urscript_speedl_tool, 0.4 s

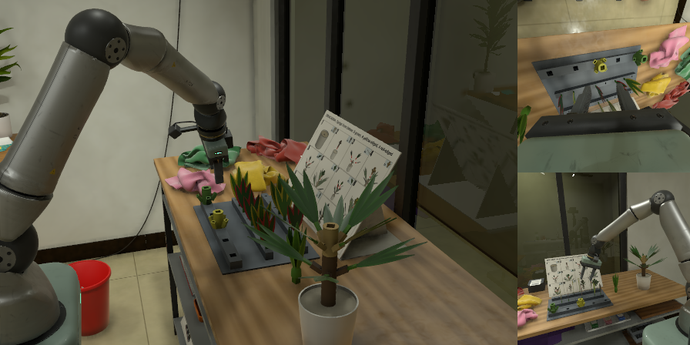R -114 498 1278, 1 93 36, -27 -34 90, 47. Base. Camera 703, -1 37 93, 100 2 0

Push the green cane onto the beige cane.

speedl(in_tool([0.011, 0.178, 0.161, 0.22, 0.13, 0.00]), a=5)
rq_move(147)
set_base([0.000, 0.000, 0.000])
